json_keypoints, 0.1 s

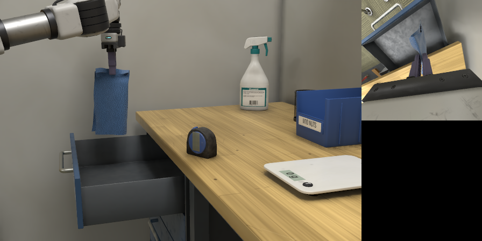R 674 435 355, 0 -1 -100, 26 97 -1, 6. Camera 514 -952 476, 26 94 -21, 96 -27 -2
{"arm": {"points": [673.5, 436.0, 474.7, 670.6, 422.3, 354.8, 677.3, 447.8, 354.6]}}

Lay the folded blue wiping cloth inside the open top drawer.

{"arm": {"points": [663.4, 449.7, 428.7, 662.2, 437.0, 308.7, 664.3, 462.0, 308.7]}}
